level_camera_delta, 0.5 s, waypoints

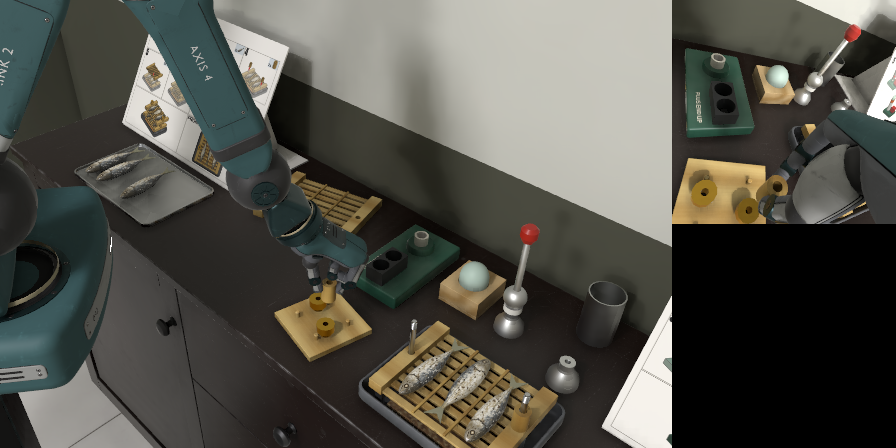R -3 640 713, -14 98 16, 99 13 3, 7, tips 15 31 124, 16 60 126, 7 45 63. Base. Camera 1597, 0 60 80, 100 -1 0

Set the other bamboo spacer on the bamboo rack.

R602455436498516492493t501512497i502488496m500500500 B500500500
